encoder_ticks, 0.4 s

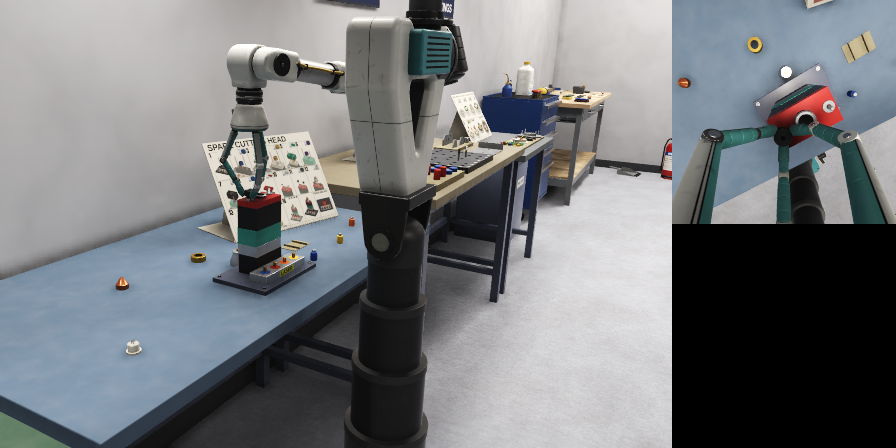R joints 73 51 -76 134 82 -98 -129, 436 -154 214, 0 1 -100, -87 -49 -1, 18, tips 0 -16 199, 13 7 199, -13 7 199. Torso joints 424. Base. Camera -382 926 548, 46 -84 -29, -87 -49 3
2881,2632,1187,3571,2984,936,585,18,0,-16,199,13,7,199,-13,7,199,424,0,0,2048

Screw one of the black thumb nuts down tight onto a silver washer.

2861,2625,1208,3571,2978,919,1092,25,0,11,187,-18,-12,183,18,-14,183,424,0,0,2048
